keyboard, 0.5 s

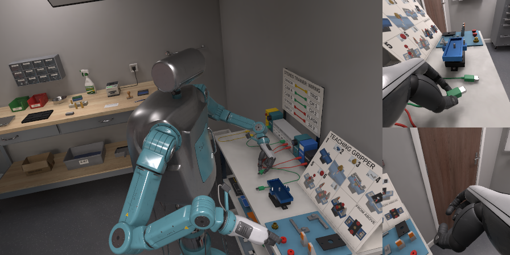R 142 671 583, 54 70 47, 66 0 -75, 12, tips 17 28 106, 18 66 108, 6 43 74. L 256 883 1165, -40 86 -32, -63 -1 77, 4, tips 17 -33 124, 16 -59 125, 7 -45 63. Base. Camera 933, -6 45 89, 99 13 0

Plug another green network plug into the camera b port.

L> d18 r2 w19 q20 x4
